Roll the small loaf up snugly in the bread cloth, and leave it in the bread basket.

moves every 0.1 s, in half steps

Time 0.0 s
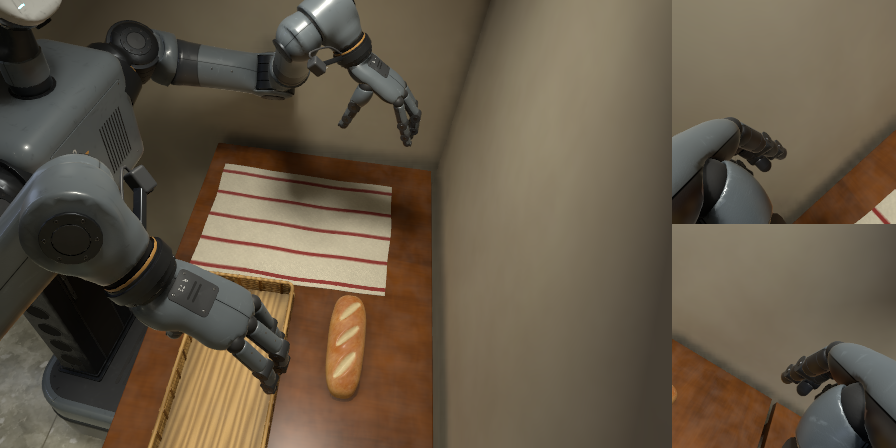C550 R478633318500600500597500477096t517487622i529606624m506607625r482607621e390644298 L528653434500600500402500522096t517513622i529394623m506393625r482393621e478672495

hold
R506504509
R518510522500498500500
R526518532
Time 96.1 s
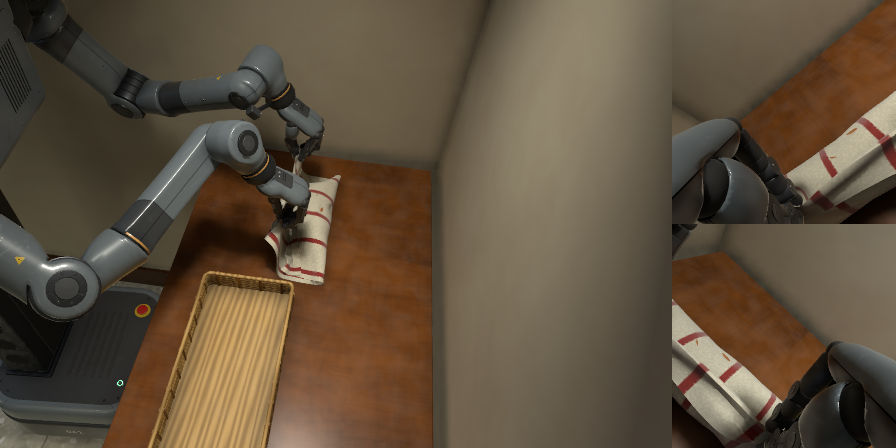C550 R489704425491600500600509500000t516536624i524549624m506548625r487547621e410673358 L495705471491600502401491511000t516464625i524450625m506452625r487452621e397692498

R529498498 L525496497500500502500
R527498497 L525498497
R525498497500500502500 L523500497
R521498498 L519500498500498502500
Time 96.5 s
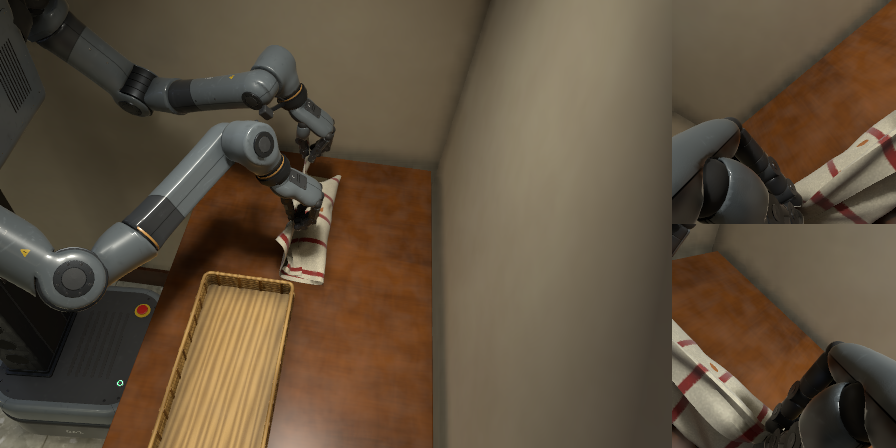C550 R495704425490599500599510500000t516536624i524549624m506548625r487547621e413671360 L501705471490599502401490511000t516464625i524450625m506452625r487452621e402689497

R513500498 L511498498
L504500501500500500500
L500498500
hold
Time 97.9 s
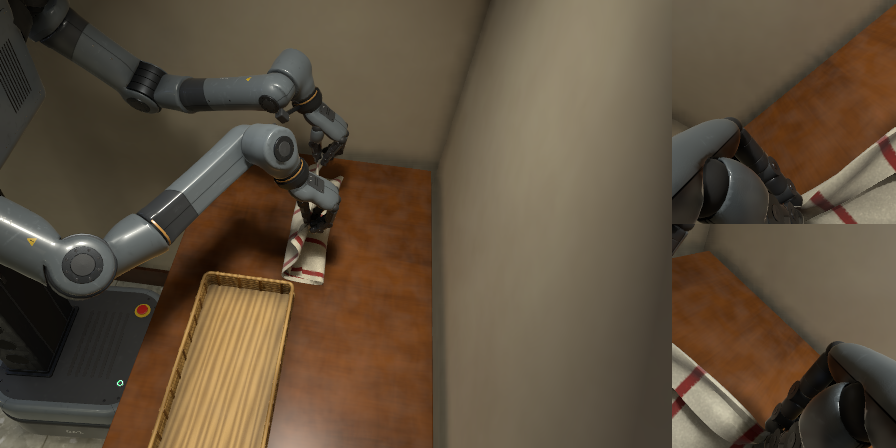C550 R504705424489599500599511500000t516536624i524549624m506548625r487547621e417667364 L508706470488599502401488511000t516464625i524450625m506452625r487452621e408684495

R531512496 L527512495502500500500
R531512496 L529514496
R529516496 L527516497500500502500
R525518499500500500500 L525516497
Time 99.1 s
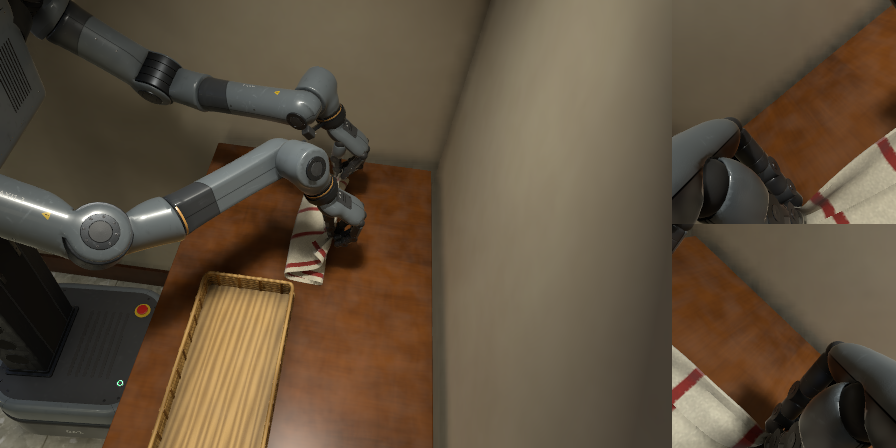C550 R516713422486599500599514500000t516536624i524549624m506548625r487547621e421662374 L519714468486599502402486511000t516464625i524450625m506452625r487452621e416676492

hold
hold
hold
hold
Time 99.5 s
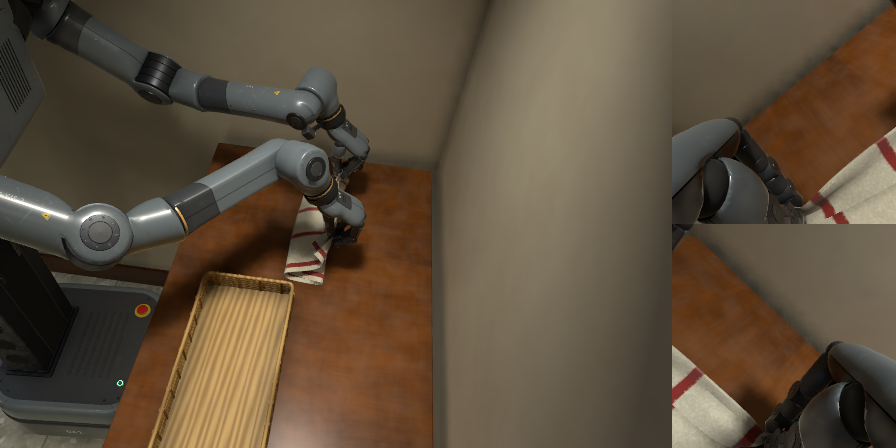C550 R516713422486599500599514500000t516536624i524549624m506548625r487547621e421662374 L519714468486599502402486511000t516464625i524450625m506452625r487452621e416676492

R498500502 L496498501 B501500499
R493500503 L491500502 B503500499
R489500504 L489500504 B505500498
R487500503 L487502505 B507500497
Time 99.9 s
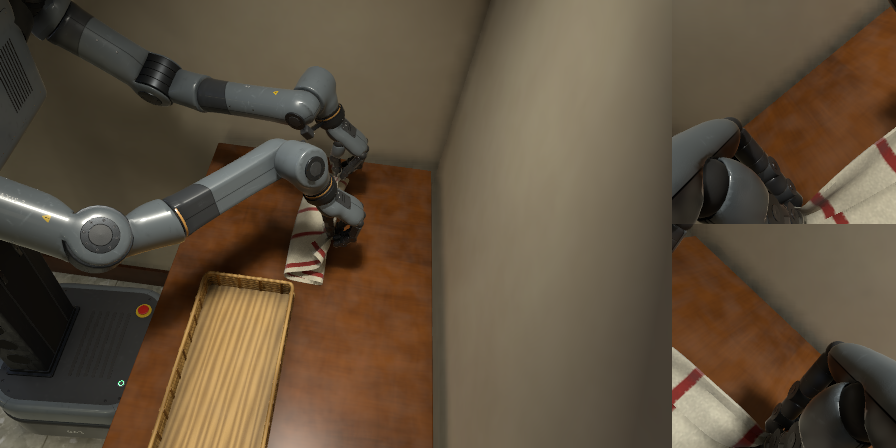C550 R515713422487599500599513500000t516536624i524549624m506548625r487547621e421663373 L519714468486599502402486511000t516463625i524450625m506452625r487452621e416677492

R485500503500498500500 L483500505 B509500496
R480500506 L478500506500498500500 B510500495
R476500507 L476500507 B511500495
R473500511 L473500511 B513500494
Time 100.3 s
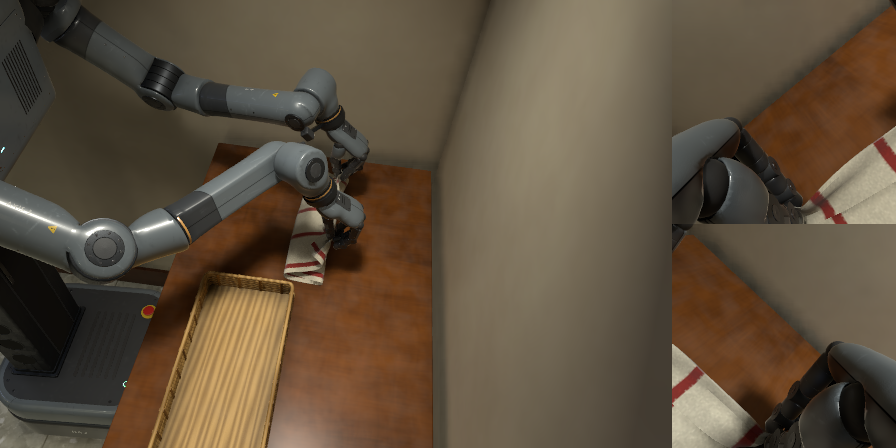C550 R515713421487599500599513499000t516536624i524549624m506548625r487547621e423666369 L519714467486599502402486512000t516463625i524450625m506452625r487452621e417681493

R473500513500498500500 L471500514502498502500 B514500494
R472500515 L469502514 B515500494
R471500514500498502500 L466500516500498500500 B515500494
R468500516500496500500 L464500517500498500500 B516500493
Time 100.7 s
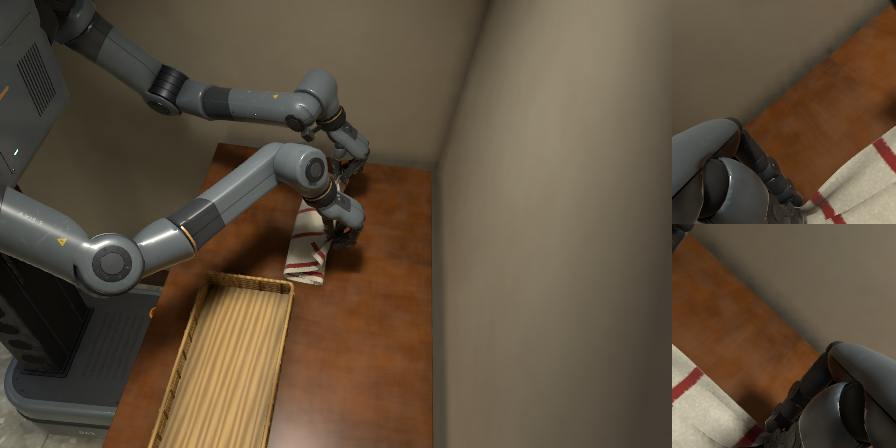C550 R515713421487599500599513499000t516536624i524549624m506548625r487547621e426669365 L519714466486599502402486512000t516463625i524450625m506452625r487452621e419686494

R466500517 L464500517500498500500 B516500493
R468500518500498500500 L464500517500498500500 B517500493
R470500516500498502500 L466500517500496502500 B516500493
R470502516500496502500e494506491 L466500517 B516500493
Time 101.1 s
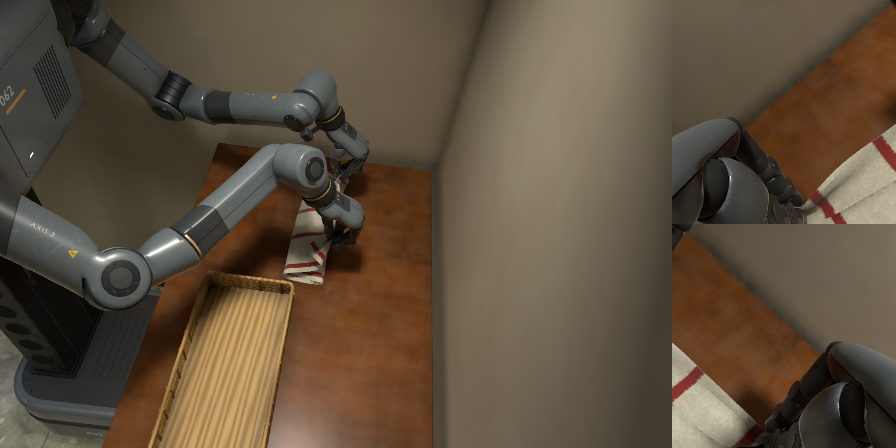C550 R515713421487599500599513499000t516536624i524549624m506548625r487547621e429672361 L519714466486599502402486512000t516463625i524450625m506452625r487452621e421690495

R470500516 L466500517 B515500494
R470498516500498500500 L468500518500498500500 B515500494
R472500519 L470500516500496500500 B514500494
R476500516500498500500 L472500515 B512500495
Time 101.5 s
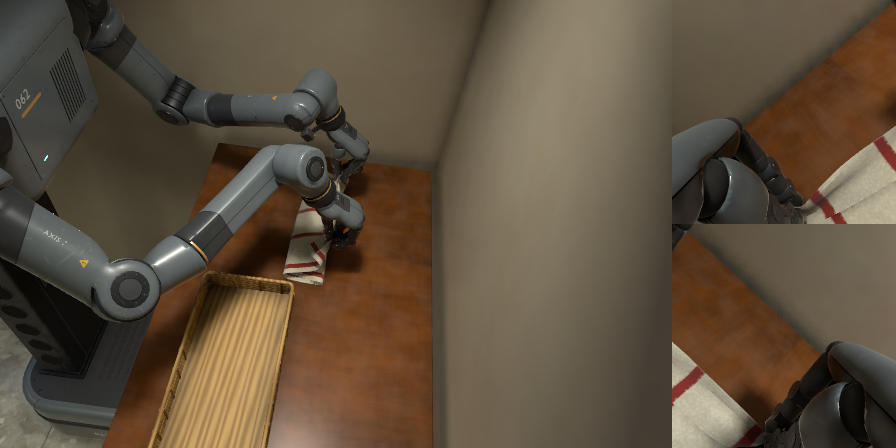C550 R515714421487599500599513498000t516536624i524549624m506548625r487547621e432674358 L519714466486599502402486512000t516463625i524450625m506452625r487452621e422694496

R479500514500496500500 L474500515 B511500496
R481498512 L477498514500498500500 B510500496
R483498513 L481500512 B508500496
R488500510500498502500 L486500509502498502500 B506500497
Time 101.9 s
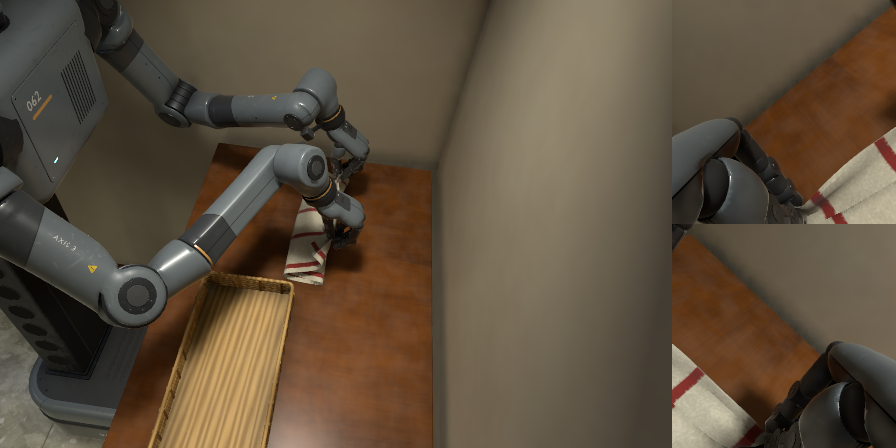C550 R515713421487599500599513499000t516536624i524549624m506548625r487547621e434675356 L519714467486599502402486512000t516463625i524450625m506452625r487452621e423696497

R490500508 L488500508 B505500498
R494498507 L493498507500498500500
R497500505
R499500506 L497498505
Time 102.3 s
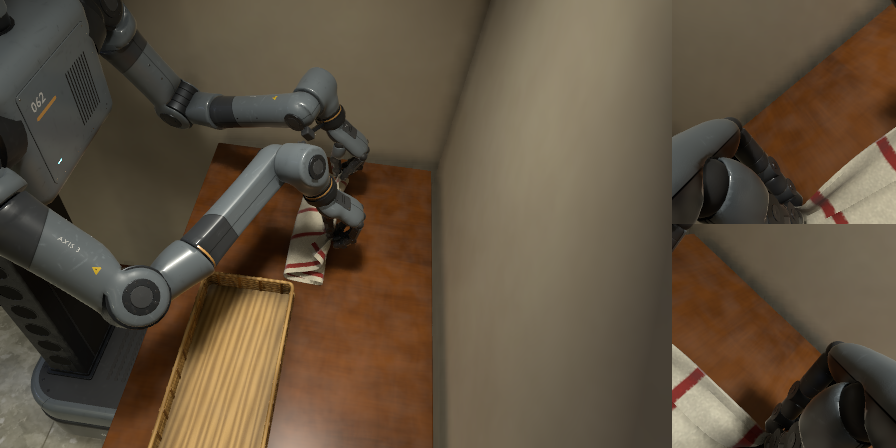C550 R515714422486599499599514499000t516536624i524549624m506548625r487547621e435675356 L519714467486599502402486511000t516463625i524450625m506452625r487452621e423696497

hold
R500500500500498500500
R500500500 L500502500
hold
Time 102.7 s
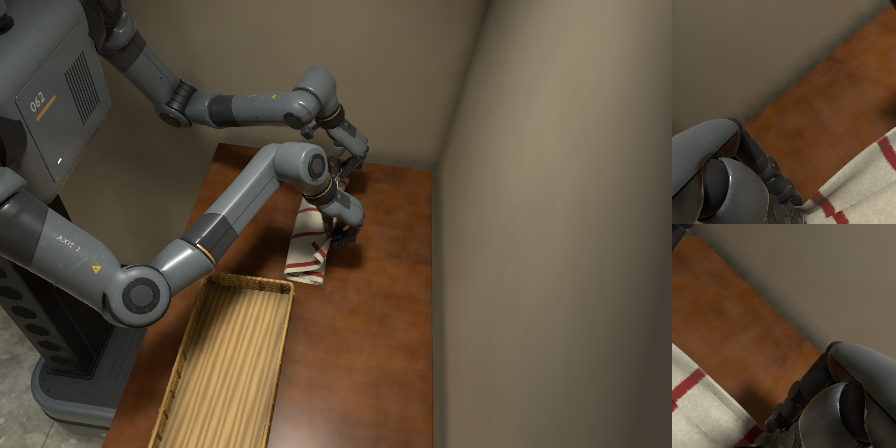C550 R515714422486599499599514500000t516536624i524549624m506548625r487547621e435675357 L519714468486599502402486511000t516463625i524450625m506452625r487452621e423696497

hold
hold
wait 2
R504500499 L504500499
R509500498 L509500498
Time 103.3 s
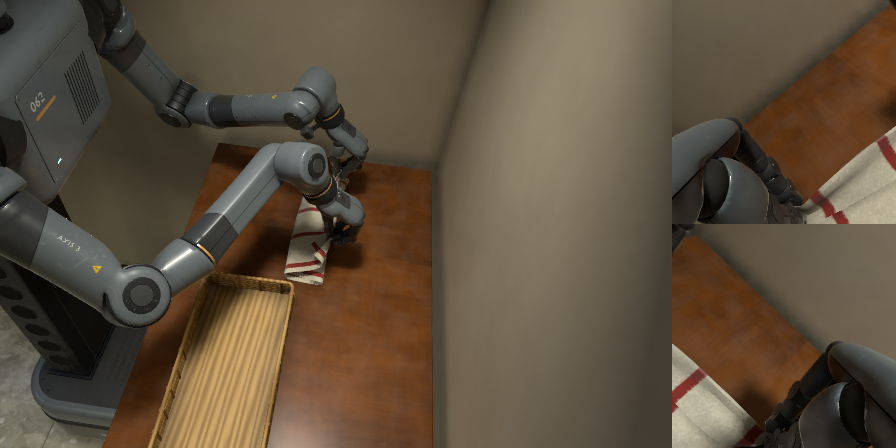C550 R515714423486599499599514500000t516536624i524549624m506548625r487547621e436675357 L519714468486599502402485511000t516463625i524450625m506452625r487452621e423696497

R513500498 L513500498
R515502497 L515500497
R517502497 L515498497
R519500498 L515498497
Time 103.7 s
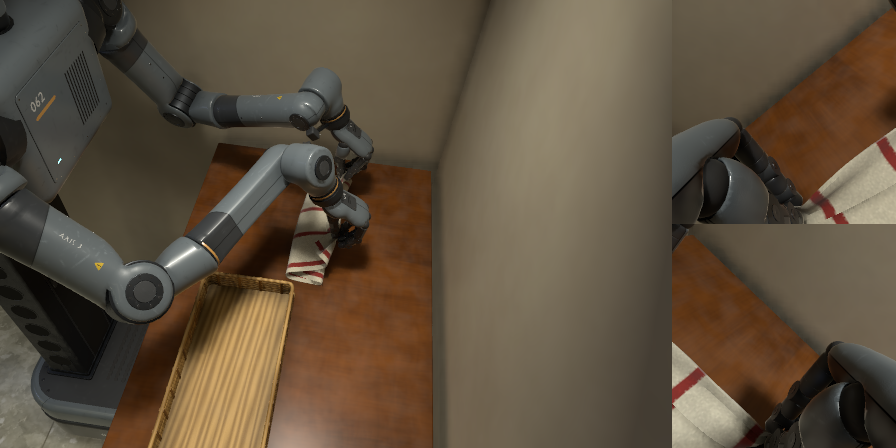C550 R518714422486599499599514500000t516536624i524549624m506548625r487547621e437674358 L522714468486599502402485511000t516463625i524450625m506452625r487452621e426695497

R519500498 L517500495
R517502497 L519500496500500502500
R517502495500500502500 L517500497
R519500496 L516498499
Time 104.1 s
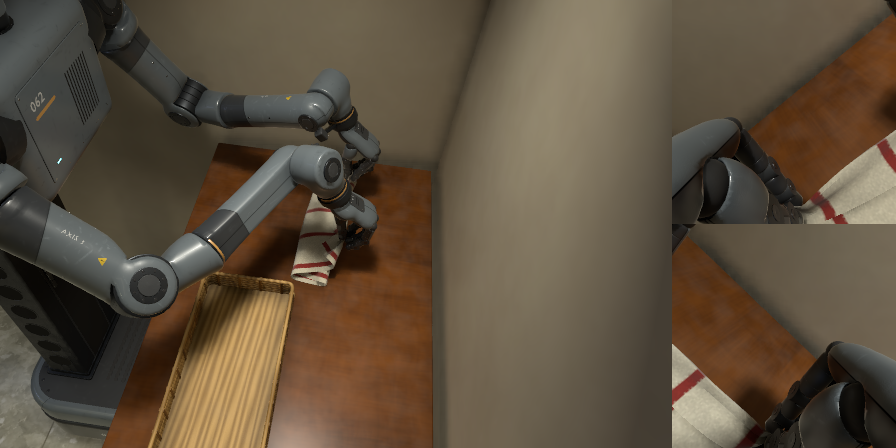C550 R522714421485599499599515500000t516536624i524549624m506548625r487547621e438672360 L526714467484599502402484511000t516463625i524450625m506452625r487452621e429693495

R517500497 L516498499
R515500497 L515500499
R513500497 L513500497
R511500498 L513500498
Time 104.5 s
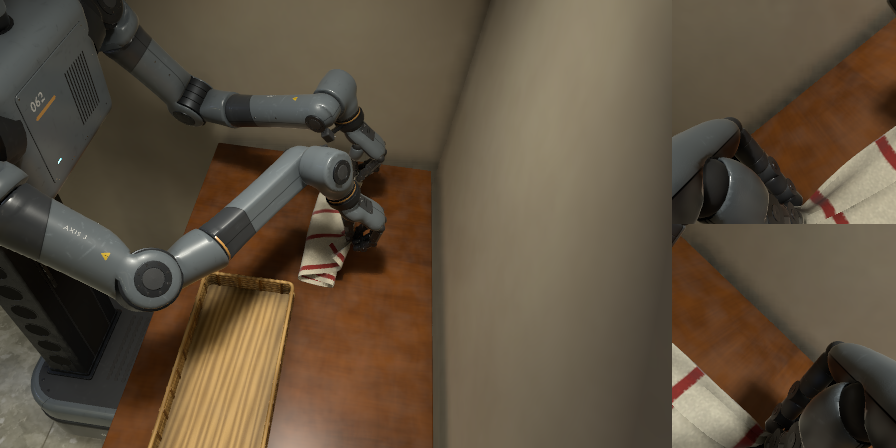C550 R526714421485599499599515500000t516536624i524549624m506548625r487547621e440671361 L529714466484599502402484511000t516463625i524450625m506452625r487452621e432692495

R506500499
hold
hold
hold
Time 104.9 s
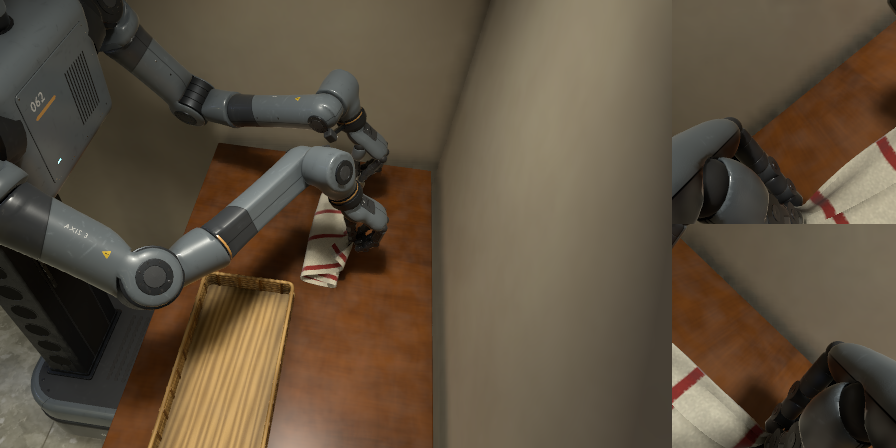C550 R526714421485599499599515500000t516536624i524549624m506548625r487547621e440671362 L530714466485599502402485511000t516463625i524450625m506452625r487452621e432691495

hold
hold
R498494500502502500500 L498494500
R494488499502502498500 L496488499
R492484498 L494486499500500498500
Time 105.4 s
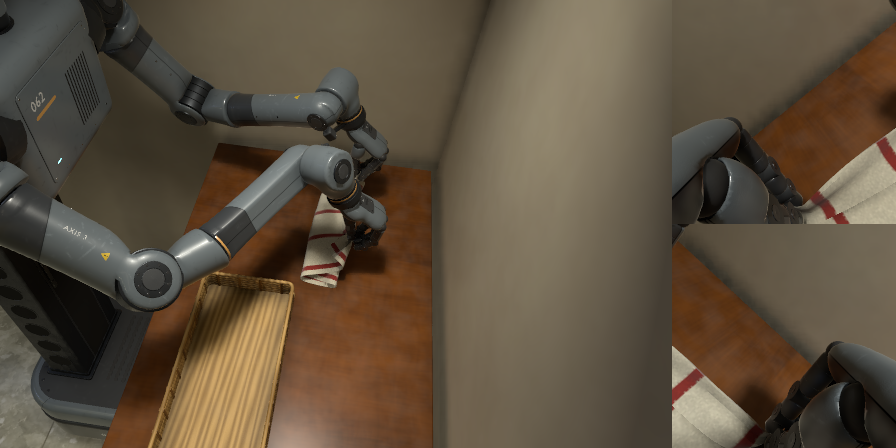C550 R526713421486599500599514500000t516536624i524549624m506548625r487547621e440671361 L529713466485599502402485511000t516463625i524450625m506452625r487452621e432691495

R490484498500500498500 L492486500
R490482500500500498500 L489484502501500496500
R488482500499500496500 L487484502499500496500
R485482501 L484484501
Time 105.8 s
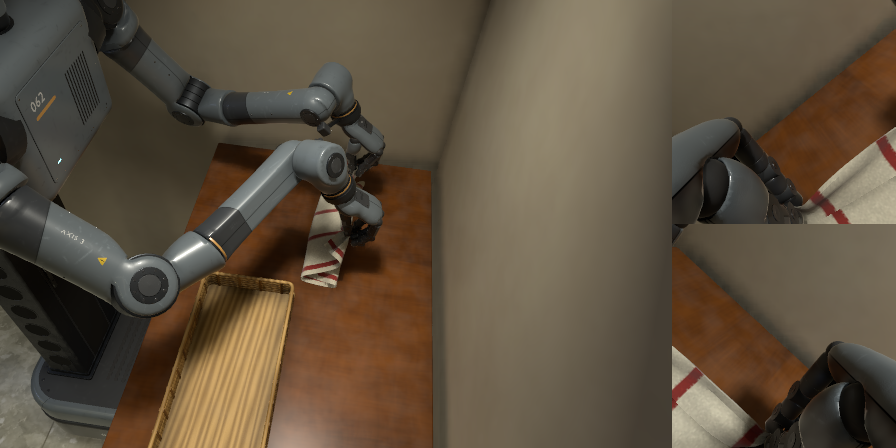C550 R523709421488599500599512500000t516536624i524549624m506548625r487547621e439671359 L527709467488599502401487511000t516463625i524450625m506452625r487452621e431692495

R479482502500500498500 L481482502498500498500
R477482503501500496500 L479482502501500496500
R475484503 L477486501501500496500
R479484502500500498500 L482484500
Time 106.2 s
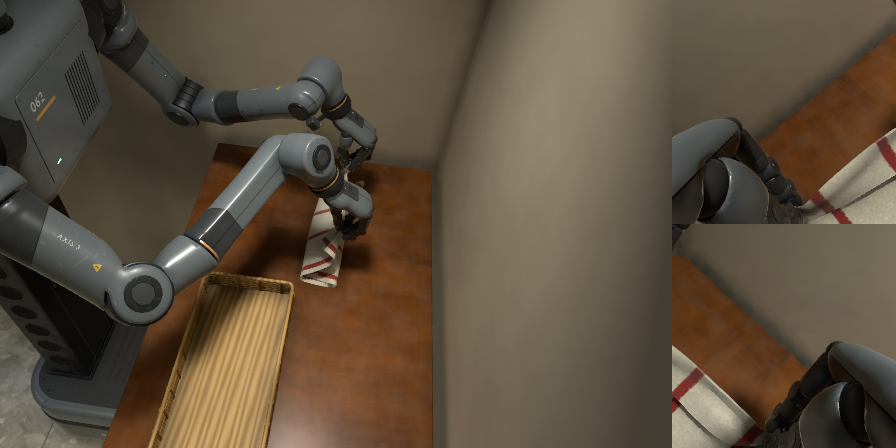C550 R519705421491600501600509500000t516536624i524549624m506548625r487547621e437673356 L522706467490600502401490511000t516463625i524450625m506452625r487452621e427694496

R485484501500500498500 L490484500498500498500
R494482501498500498500 L498482500
R502482500 L502484500
R506480501500500498500 L506482499500500498500
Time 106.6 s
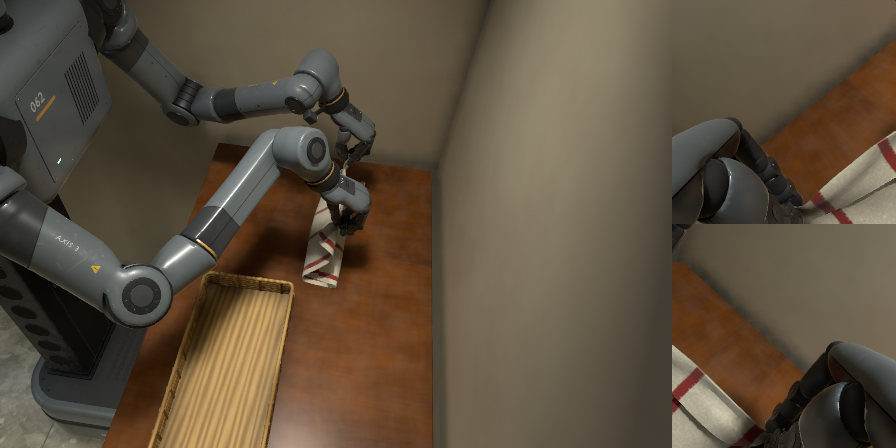C550 R518702421492600500600508499000t516536624i524549624m506548625r487547621e437673356 L522702467491600501401491511000t516463625i524450625m506452625r487452621e427694496

R508482500e509488498 L509482498
R511482498 L511482498
R513482497 L513484498
R515482499 L515486499
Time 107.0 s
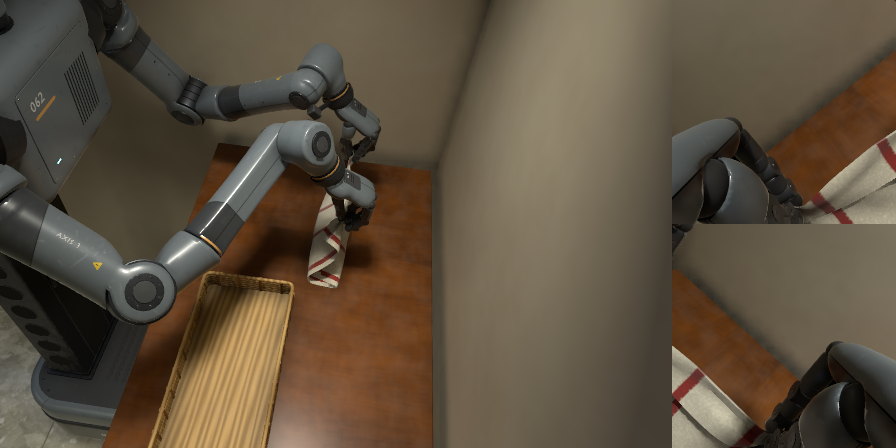C550 R520698421493600501600507499000t516536624i524549624m506548625r487547621e439670356 L525699466492600501401492511000t516463625i524450625m506452625r487452621e430693496

R515484499500500498500 L514488501
L508492500
R502496498
hold
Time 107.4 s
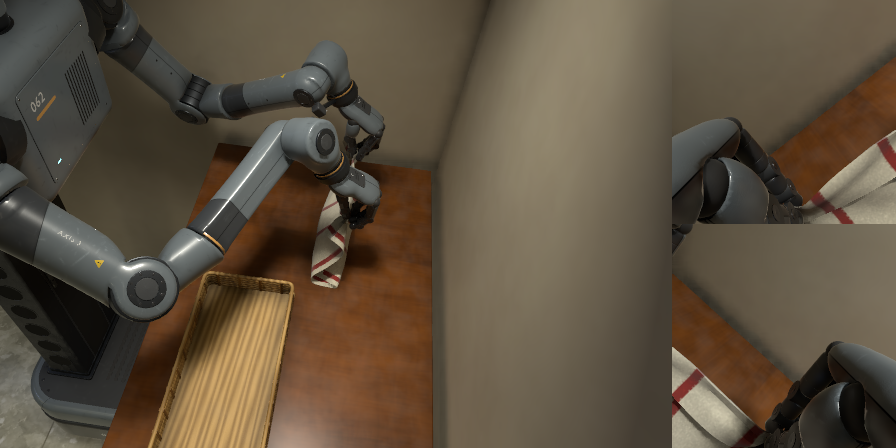C550 R522696421493600501600507500000t516536624i524549624m506548625r487547621e440669356 L526697466492600501401492511000t516463625i524450625m506452625r487452621e432691496

R500500500
hold
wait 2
R502504500500500502500 L502504498
R504510499 L506508499
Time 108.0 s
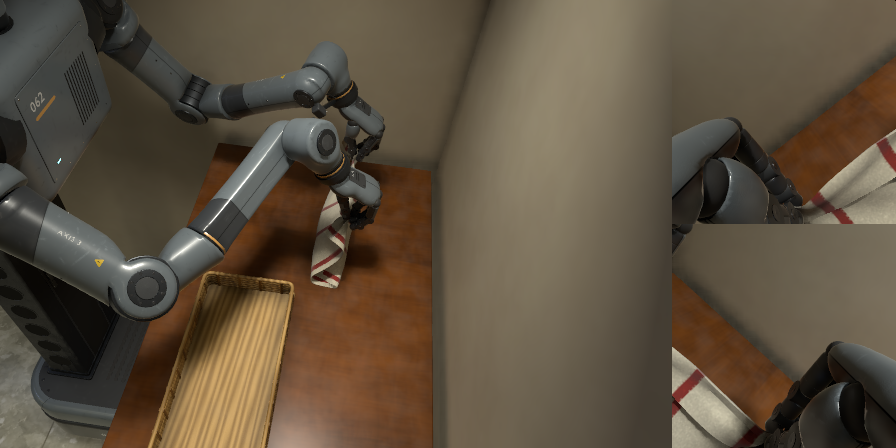C550 R522697421493600501600507499000t516536624i524549624m506548625r487547621e440669356 L526698466492600501401492511000t516463625i524450625m506452625r487452621e432691496

R509512498500500502500 L509512498500500502500
R509514498499500504500 L509512498
R508514500499500504500 L509514498502502502500
R508516500499500504500 L508516500502500502500
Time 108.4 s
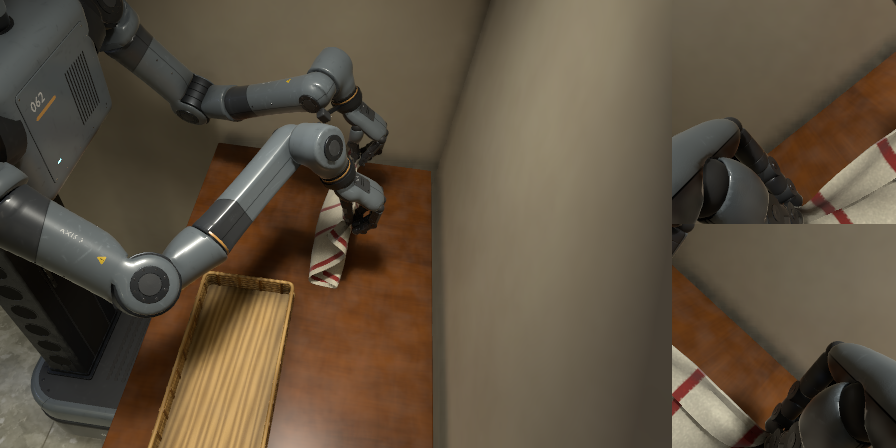C550 R524700421490600500600510499000t516536624i524549624m506548625r487547621e441669358 L528701466491600502401490512000t516463625i524450625m506452625r487452621e433691495

R508518500499500504500 L508516500501500504500
R508522500499500504500 L507516497
R508522500499500504500 L509518498499500504500
R510522500501500506500 L509520498501500506500
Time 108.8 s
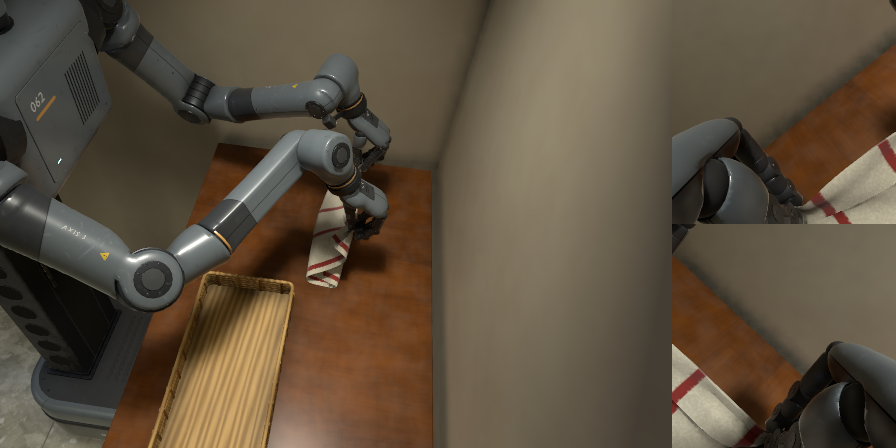C550 R526705420487599500599513499000t516536624i524549624m506548625r487547621e441669360 L530705466487599502402487512000t516463625i524450625m506452625r487452621e434690494

R512522500501500506500 L511520498501500506500
R513522498501500506500 L513520498501500506500
R513524498501500506500 L510522500501500506500
R513524498498500508500 L510522500501500506500
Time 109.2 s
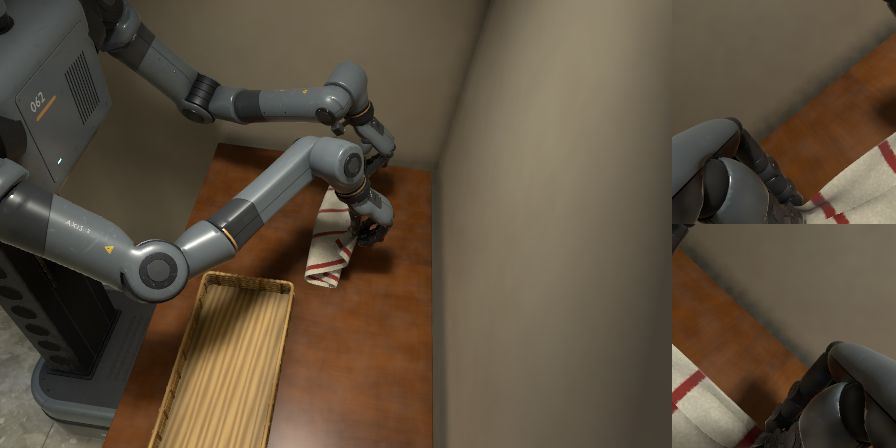C550 R528710420481598500598519500000t516536624i524549624m506548625r487547621e442668363 L532710465482598503402482512000t516463625i524450625m506452625r487452621e437689493

R511524498498500508500 L508522500500500508500
R510522500500500508500 L508520500500500508500
R508522500500500508500 L508520500503500507500
R506522499501500506500 L508520500503500507500
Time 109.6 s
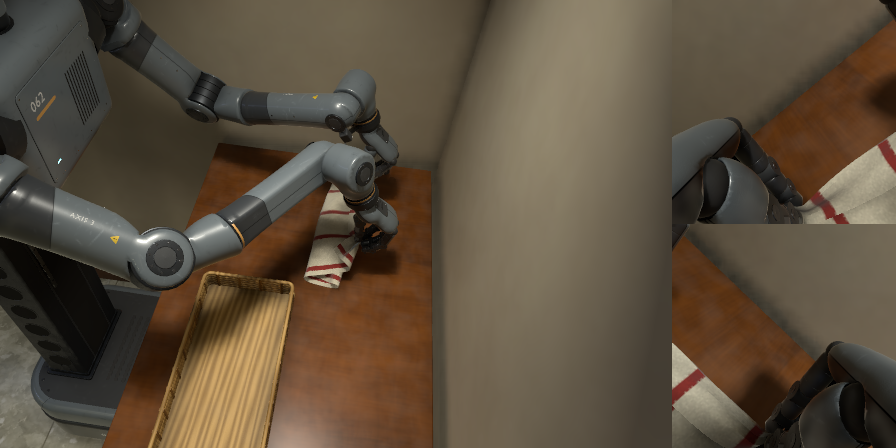C550 R530715420475597500597525500000t516536624i524549624m506548625r487547621e444666367 L534714465476597504404476512000t516463625i524450625m506452625r487452621e440687492

R506522499501500506500 L506520499500500508500
R504522499500500508500 L506518499500500508500
R504522501500500508500 L506520499500500508500
R504522499498500508500 L504520501500500508500
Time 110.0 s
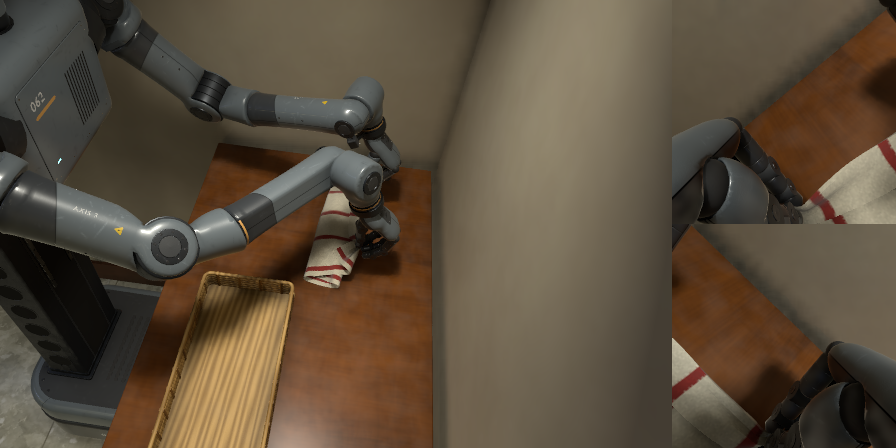C550 R531720420469595500595531500000t516536624i524549624m506548625r487547621e445665371 L535719465469595504406469512000t516463625i524450625m506452625r487452621e442685491

R504520499498500508500 L504516501502500509500
R502516498501500506500 L502516498502500509500
R500514500501500506500 L502514498501500506500
R500512500499500506500 L500512498501500504500
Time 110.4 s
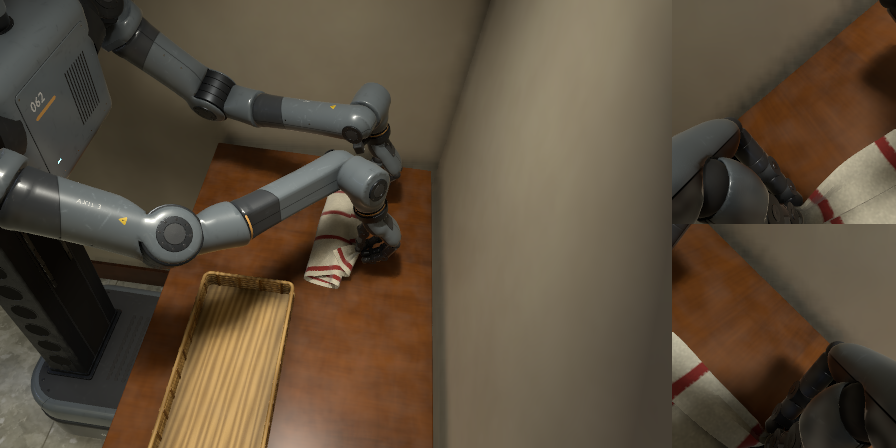C550 R531723420464593500593536500000t516536624i524549624m506548625r487547621e446663376 L536722465464593505407464511000t516463625i524450625m506452625r487452621e445683489

L500506500
R500502500 L500502500500500502500
hold
hold
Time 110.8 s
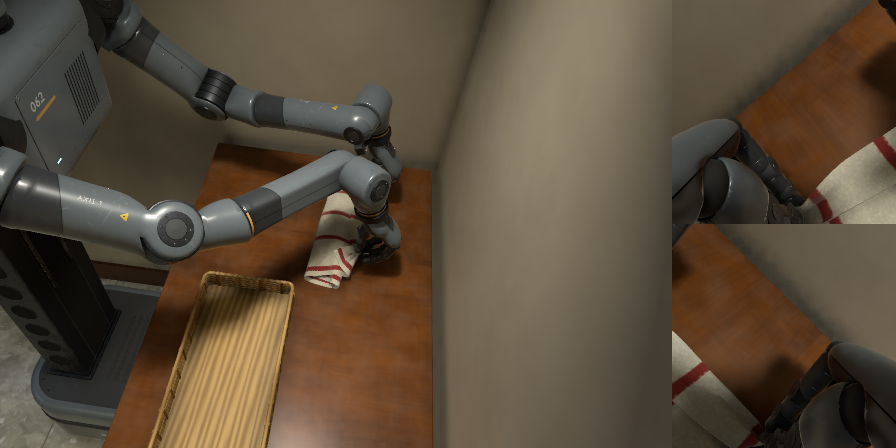C550 R531724420463593499593537499000t516536624i524549624m506548625r487547621e447662377 L535722465463593505408463511000t516463625i524450625m506452625r487452621e445682489

hold
hold
hold
R500504500502500502500 L500504502
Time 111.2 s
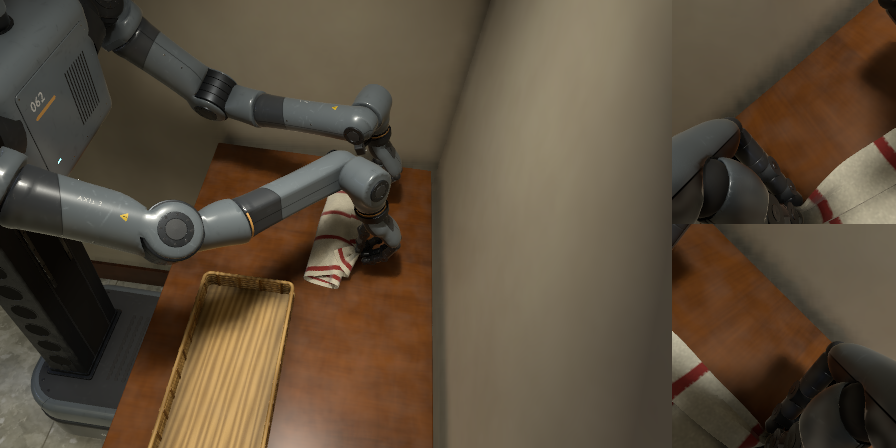C550 R531724420463593499593537499000t516536624i524549624m506548625r487547621e447662377 L536722465463593505408463511000t516463625i524450625m506452625r487452621e445682489

R502508500 L500510502
R504512501500500502500 L502512500502498502500
R504512501500500502500 L502512500501498504500
R504512501502500502500 L502514500
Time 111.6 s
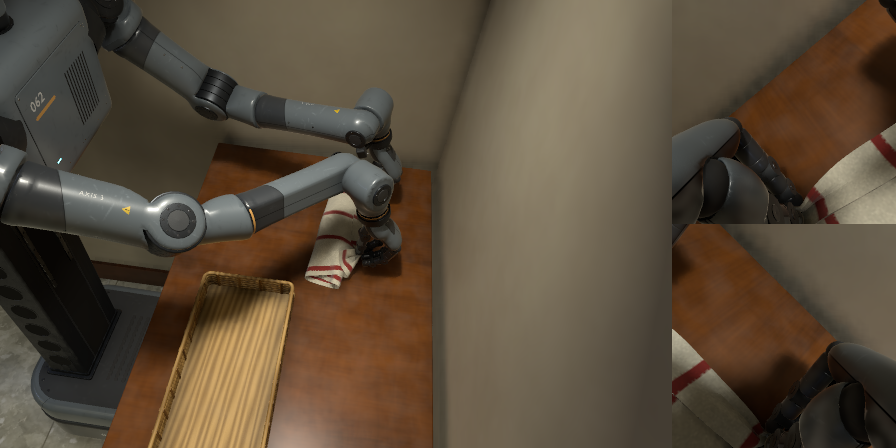C550 R532726420461592500592539500000t516536624i524549624m506548625r487547621e447661380 L536725465461592505408461510000t516463625i524450625m506452625r487452621e446682488

R502514500502500502500 L500516500500500502500
R502512498500500502500 L500514500500500502500
R502510500500500502500 L502510500500500502500
L502508500
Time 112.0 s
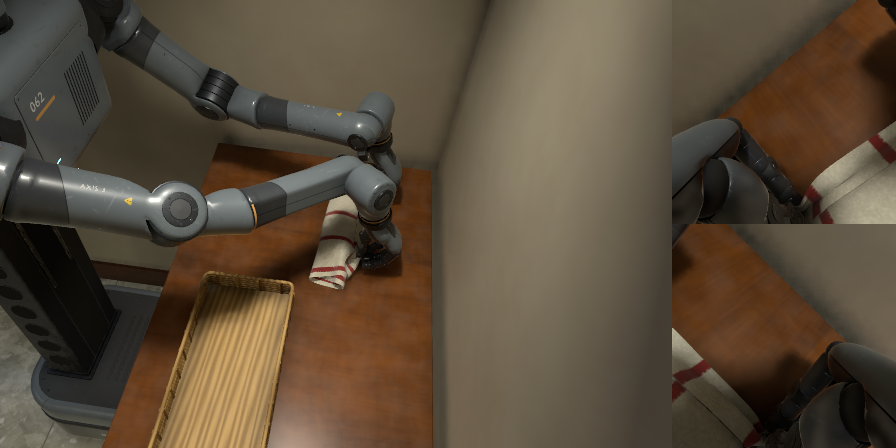C550 R532729420459591500591541500000t516536624i524549624m506548625r487547621e447659384 L536727465460591505409459510000t516463625i524450625m506452625r487452621e447681488

R500504500 L500504500
hold
hold
hold
